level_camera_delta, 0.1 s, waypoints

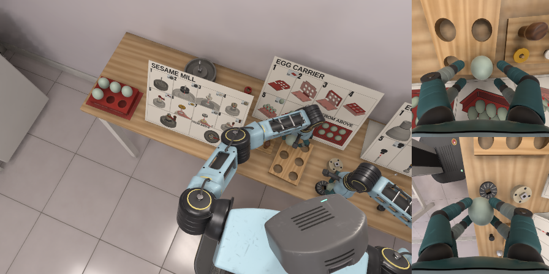R 474 1095 177, -1 100 1, 45 0 89, 26, tips 19 -21 131, 19 22 131, -19 22 131, -19 -21 131. L 369 1170 402, -1 100 -1, -89 -1 46, 54, tips 19 35 131, 19 -35 131, -19 -35 131, -19 34 131. Base. Camera 1235, 0 95 33, 100 0 0

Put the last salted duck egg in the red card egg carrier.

R499500500500500500486t500505499i500491497m500491497r500510497 L501522501501500499501t500500500r500500500 B500500500
